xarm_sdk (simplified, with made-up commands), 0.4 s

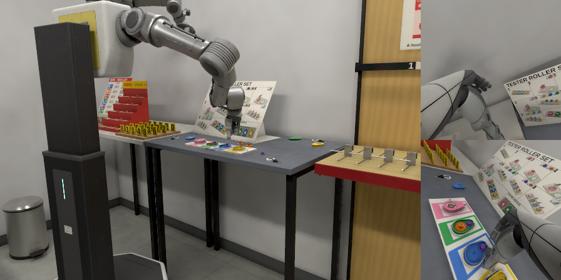R 404 -425 900, -4 11 -99, 94 35 0, 11, tips 17 32 123, 18 70 124, 7 47 79, -11 44 71. L 675 -41 1347, 0 0 -100, -100 0 0, 104, tips 9 10 133, 25 -112 135, 7 -113 135, -11 -113 131. Base. Camera -953 -1142 1196, 84 51 -19, 51 -86 -3
right.set_servo_cartesian([403.5, -425.4, 899.6, -179.8, -6.9, 110.4])
right.set_gripper_position(87)
right.move_thumb(16.5, 31.7, 122.7)
right.move_index(17.8, 70.0, 123.6)
right.move_middle(6.6, 47.1, 79.2)
right.move_ring(-10.7, 43.7, 71.0)
left.set_servo_cartesian([674.6, -41.1, 1347.2, 179.9, 0.1, -90.0])
left.set_gripper_position(850)
left.move_thumb(8.8, 9.9, 133.1)
left.move_index(24.9, -112.5, 134.8)
left.move_middle(6.5, -112.5, 135.3)
left.move_ring(-11.4, -113.3, 131.3)
base.move(0.0, 0.0, 0.0)

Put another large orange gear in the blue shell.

right.set_servo_cartesian([420.3, -427.2, 903.4, -179.8, -6.9, 110.1])
right.set_gripper_position(171)
right.move_thumb(15.5, 23.9, 122.6)
right.move_index(16.8, 77.3, 123.6)
right.move_middle(6.5, 47.4, 80.0)
right.move_ring(-10.7, 43.7, 71.4)
left.set_servo_cartesian([674.7, -40.9, 1347.1, 180.0, 0.1, -90.0])
base.move(0.2, 0.0, 0.0)
